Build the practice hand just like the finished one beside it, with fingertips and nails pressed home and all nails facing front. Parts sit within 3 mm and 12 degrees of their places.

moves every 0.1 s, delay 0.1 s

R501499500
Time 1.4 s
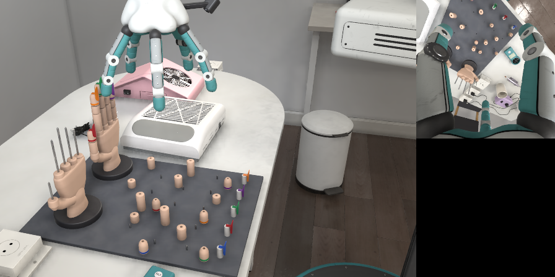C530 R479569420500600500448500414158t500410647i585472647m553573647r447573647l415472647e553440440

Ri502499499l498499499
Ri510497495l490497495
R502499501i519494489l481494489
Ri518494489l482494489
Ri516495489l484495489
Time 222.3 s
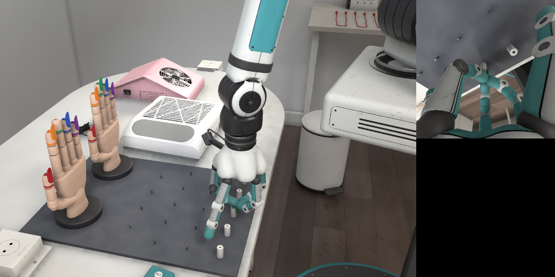C530 R514640423500600500596500473000t500493632i603467636m506506633r494506632l396466636e547482435

R490472501i497501502l503501502
R480466501t500503498i496501502l502501501
R470462500500501500500
R464462500i498501501l502501501
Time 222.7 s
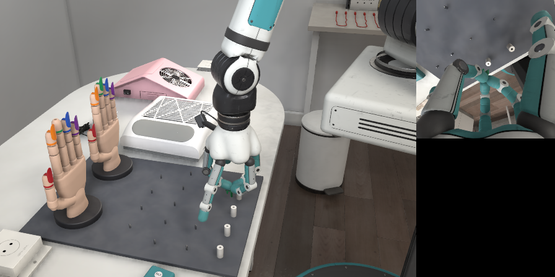C530 R509628424500600499596500473000t500493632i599468639m506506633r494506632l401468640e555476439

R461463499500501500500i498501502r503498498l502501501
R460465499500502500500i498501502l503501502
R460467499m499498499l501500501
R459468499501501500500i501500500r502498498
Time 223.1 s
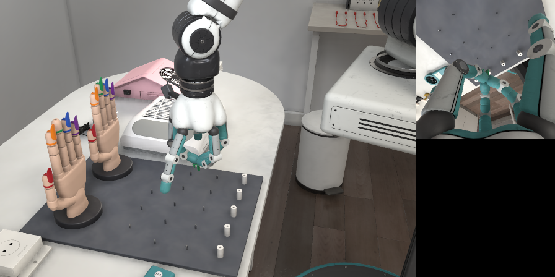C530 R492612423500600499596500471000t500493632i597468641m506506633r494506632l403469641e558473442

R458468500501502500500l499499499
R457469501500502500500
R457471502499501500500i501500499
R456472501499501501500
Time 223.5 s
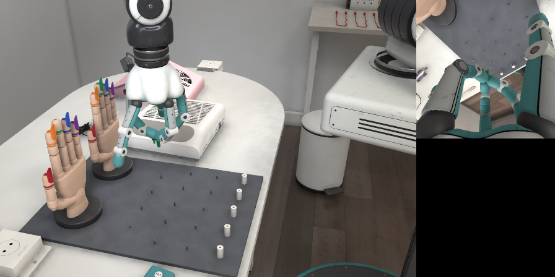C530 R473599423500600500595500469000t500493632i598468641m506506633r494506632l403468641e553476442

R455472499498502501500
R456473498498502501500
R456474499498501501500
R457477500498501501500t500503497i498500501r502497497l500500501
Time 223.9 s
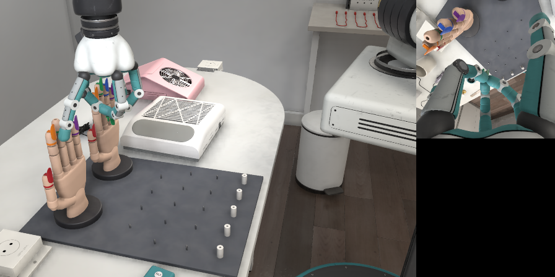C530 R453587423500600498594499466000t500493632i598468640m506506633r494506632l403468640e545482443

R459483501498501501500
R466493501499501501500l501501501
R475501501i498501501r503497497
R487507500t500504497i497501502
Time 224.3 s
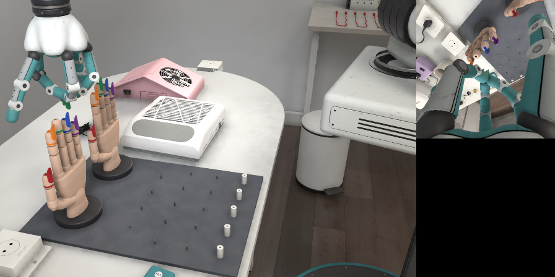C530 R435580424499600495594499465000t500493632i597468641m506506633r494506632l403468641e533493443

R496510500t500503497i497501502l502501501
R501506500t500503498r502497497
R502501501i501500499m499499499l501500500
Ri503499498l499499499
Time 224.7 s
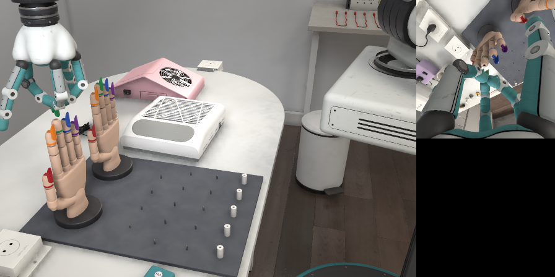C530 R431584424499600495594499465000t500493632i594469643m506506633r494506632l405469642e530497442

Rl498499499
R501499500
R502502500
R503505501i501500499l499500499
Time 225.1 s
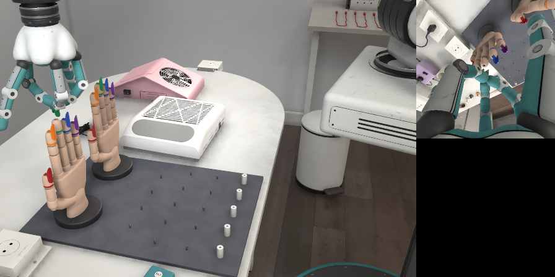C530 R431584424499600495594499465000t500493632i597469641m506506633r494506632l403469641e530497442

R503507500
R502507500
R502507500
R501505501
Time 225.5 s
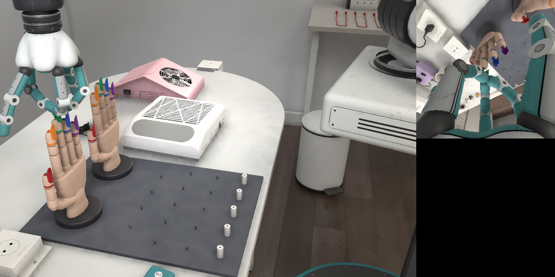C530 R431587424499600495594499465000t500493632i597469640m506506633r494506632l403469641e530497442

R501503501
hold
hold
hold
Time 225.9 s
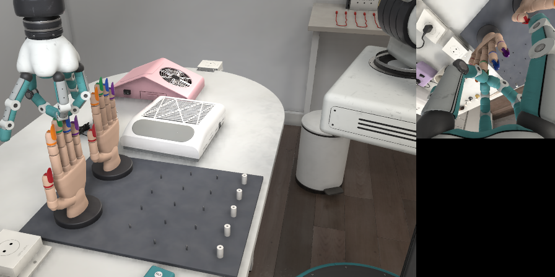C530 R431589424499600495594499465000t500493632i597468640m506506633r494506632l402468640e529498442

R502498500499502502500
R503499500498503504500
R503500501
R502502501
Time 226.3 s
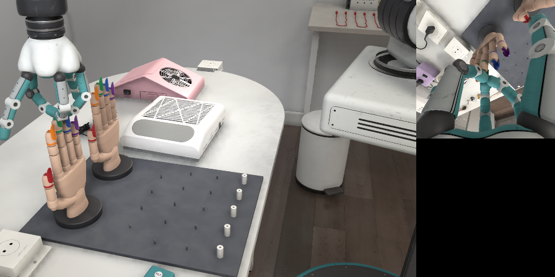C530 R431589424496600494593502463000t500493632i597468640m506506633r494506632l402468640e531496442

R501503500
R502503500
Ri499500501l501500501
hold
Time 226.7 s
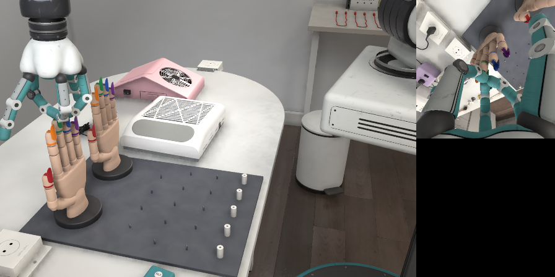C530 R431590424495600494593502462000t500493632i597468640m506506633r494506632l402468640e531496443

R502501500t500501499r501499499
Rt500499500i500500499m500501500r500501500l500500499
Rm501501500
Rt500499500i501500499r499501500l499500499
